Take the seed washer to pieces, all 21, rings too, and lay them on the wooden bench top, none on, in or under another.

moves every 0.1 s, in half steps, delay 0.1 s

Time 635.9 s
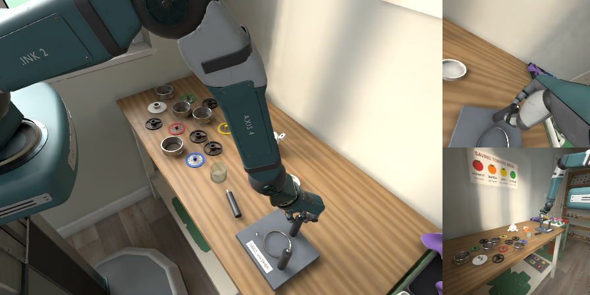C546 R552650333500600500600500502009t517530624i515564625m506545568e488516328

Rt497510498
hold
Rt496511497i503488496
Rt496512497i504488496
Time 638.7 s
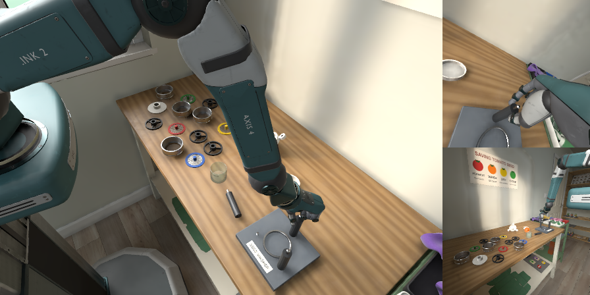C546 R552649333500600500600500501004t507533625i524559626m507545570e488516328

Rt496501499i504499499
Rt494498500i505502500
Rt497496500i503504500
Rt503494500i497507500
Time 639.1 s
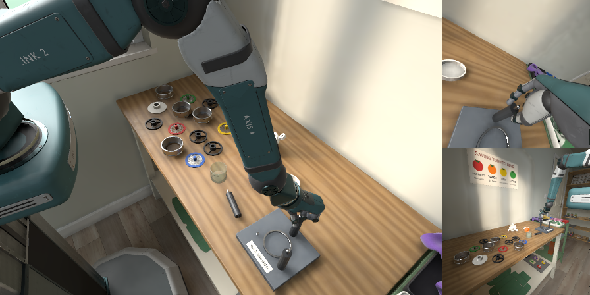C546 R552650333500600500600500501001t502535624i529558625m507545570e488516328

Rt510492500i490508500
Rt514493500i486506500
Rt512497500i490502500
Rt507504499i495496499
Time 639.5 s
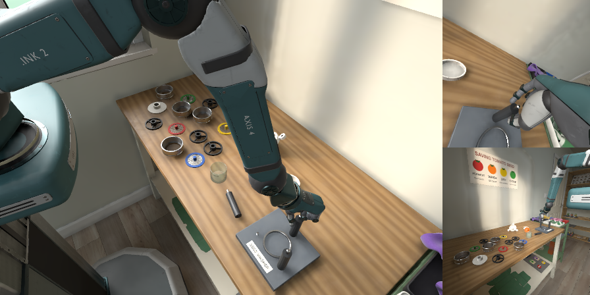C546 R552650333500600500600500501013t510527624i520566625m507545570e488516328

Rt503510498i500489498
Rt501513497i502486497
Rt498511498
Rt497511498
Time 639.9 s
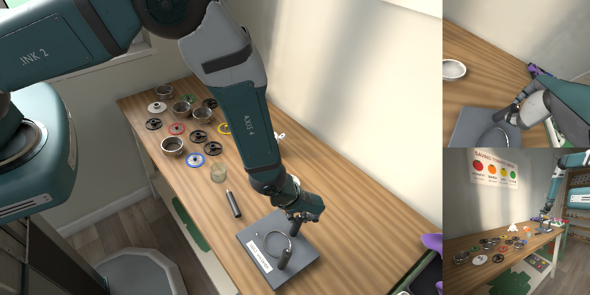C546 R552650333500600500600500501008t517531624i516562625m507545570e488516328

Ri502489497
Rt496512497i503489497
Rt496513497i504488497
Rt496513497i504488496
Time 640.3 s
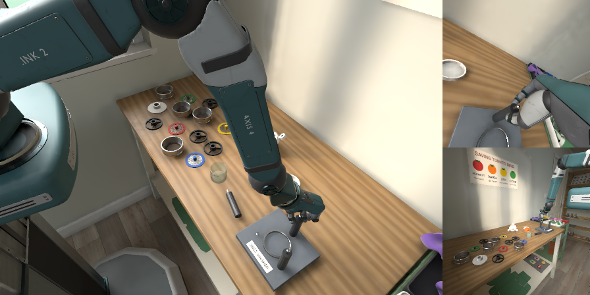C546 R552650333500600500600500501007t514531624i517562625m507545570e488516328

Rt497514497i503487496
Rt499514497i502487496
Rt500514498i500487497
Rt496503500i503498500
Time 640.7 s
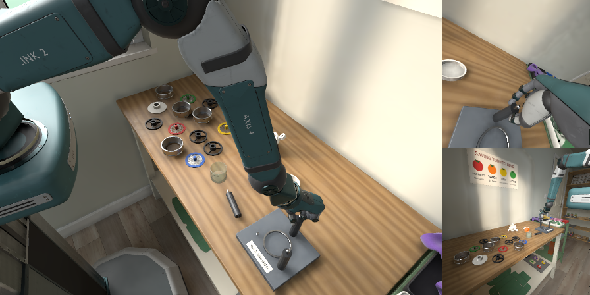C546 R552650333500600500600500502003t506534624i525559625m507545570e488516328

Rt495500500i504502500
Rt496498500
Rt501495500i500505500
Rt508493500i493507500
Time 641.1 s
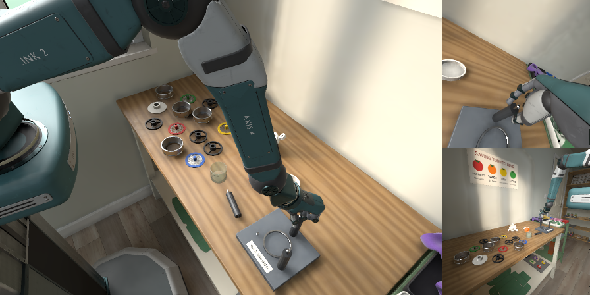C546 R552650333500600500600500501002t501534624i529559625m507545570e488516328

Rt513493500i487507500
Rt514495500i488504500
Rt509501499i493498499
Rt504508498i498492498
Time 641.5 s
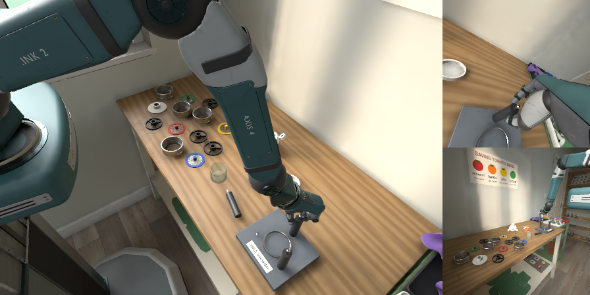C546 R552650333500600500600500501014t513527624i518567625m507545570e488516328

Rt501513498i501487498
Rt498512498i502488498
hold
Rt497511497
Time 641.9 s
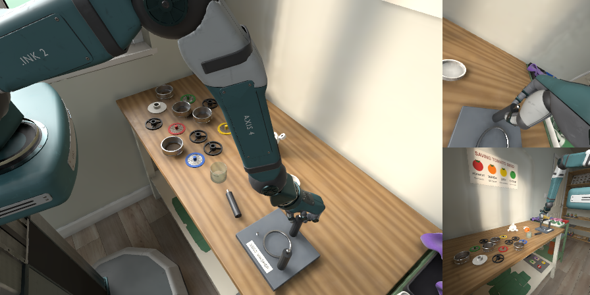C546 R552649333500600500600500501008t517531624i515562625m507545570e488516328

Rt497511497i503489497
Rt496512497i504488496
Rt496513497i504488496
Rt497514497i504487496
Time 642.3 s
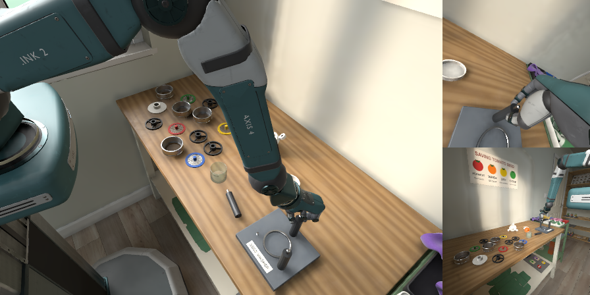C546 R552649333500600500600500501007t513531624i518562626m507545570e488516328

Rt498515498
Ri501487497
Rt496503500i503498500
Rt496501499i504500500
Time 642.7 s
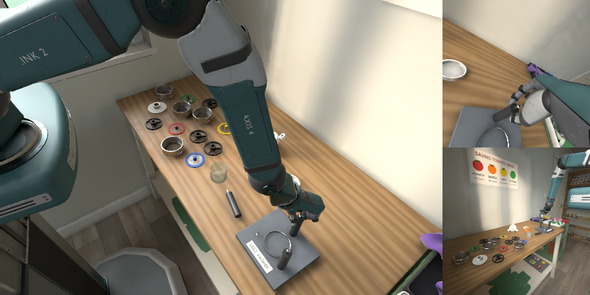C546 R552649333500600500600500502002t505534625i525558625m507545570e488516328

Rt495499499i504502499
Rt498497500i501504500
Rt504493500i495506500
Rt512492500i489507500
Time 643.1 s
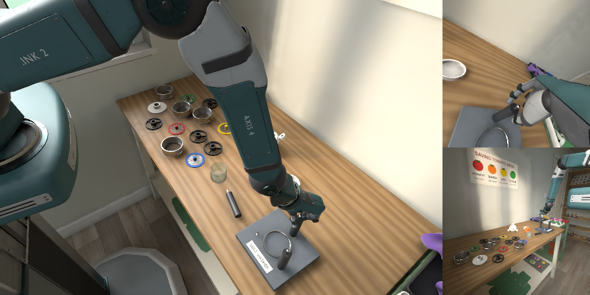C546 R552650333500600500600500501003t500534624i530560625m507545570e488516328

Rt515494500i487505500
Rt511499500i491501500
Rt505505499i496495499
Rt502511498i501489498
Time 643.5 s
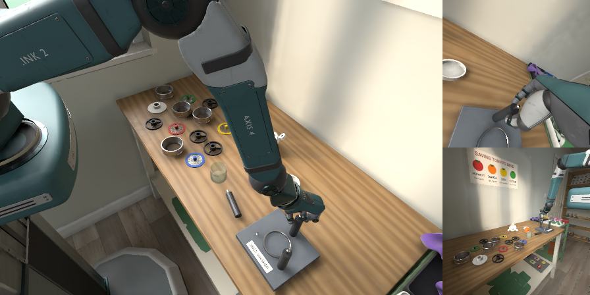C546 R552650333500600500600500501014t515527624i516567625m507545570e488516328

Rt501513497i502487497
Rt498511498
Rt497511497
Rt497511497i503489497
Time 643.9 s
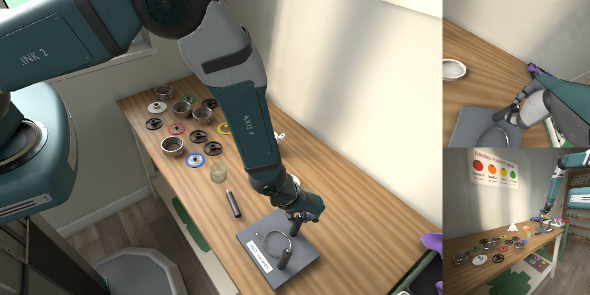C546 R552650333500600500600500501008t516531624i516563625m507545570e488516328

Rt497512497i504488497
Rt496513497i504488497
Rt497514497i504487496
Rt498514498
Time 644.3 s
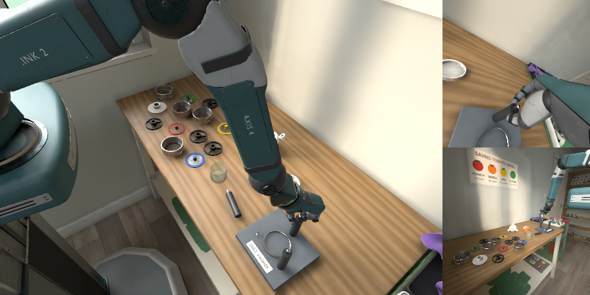C546 R552650333500600500600500501007t511531624i520561625m507545570e488516328

Rt499514498i501487497
Rt501514498
Rt496502500i503499500
Rt495499500i505502500
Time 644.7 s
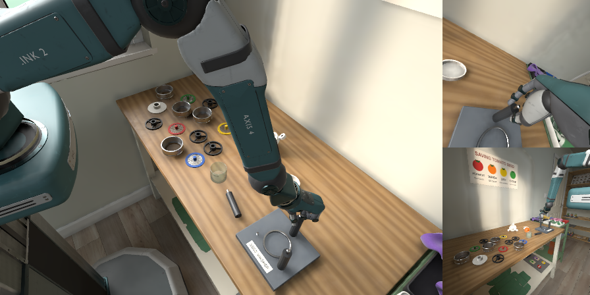C546 R552649333500600500600500502001t505535624i526558626m507545570e488516328

Rt497498499i504503499
Rt502495500i499505500
Rt509492500i491507500
Rt514493500i486507500
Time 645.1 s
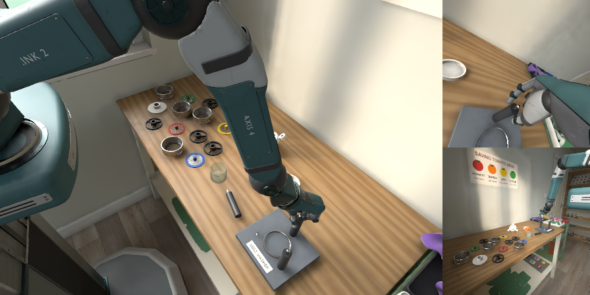C546 R552650333500600500600500501004t501533624i529561625m507545570e488516328

Rt513497500i489503500
Rt508502499i494497499
Rt503509498i499491498
Rt501513497i501487497
